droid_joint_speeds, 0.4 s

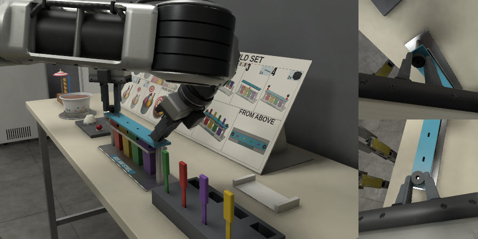R joints 86 53 -100 101 -54 61 -75, 396 -114 125, -22 63 -74, 95 33 0, 24. L joints 97 47 -104 111 -88 80 102, 408 181 122, -1 -1 -100, 63 -78 0, 25. Torso joints 408. Base. Camera 12 -776 374, 53 80 -27, 84 -55 -1

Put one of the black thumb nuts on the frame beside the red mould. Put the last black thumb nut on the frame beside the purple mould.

[0.01, 0.00, -0.01, 0.01, -0.02, -0.01, 0.01, 0.64, 0.00, 0.00, 0.00, 0.00, 0.00, 0.00, 0.00, 1.00, 0.000, 0.000, 0.000, 0.000]
